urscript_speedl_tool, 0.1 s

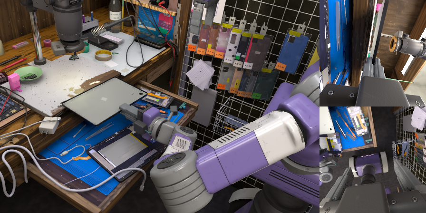R 173 365 949, 0 100 0, 53 0 85, 94. L -59 590 764, -79 2 61, -1 -100 2, 5. Camera 698, 5 60 80, 100 -9 0

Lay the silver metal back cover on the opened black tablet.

speedl(in_tool([0.000, 0.000, 0.000, 0.00, 0.00, 0.00]), a=5) # right
rq_move(0) # right
speedl(in_tool([0.087, -0.018, -0.195, -0.04, -0.17, 0.06]), a=5) # left
rq_move(255) # left
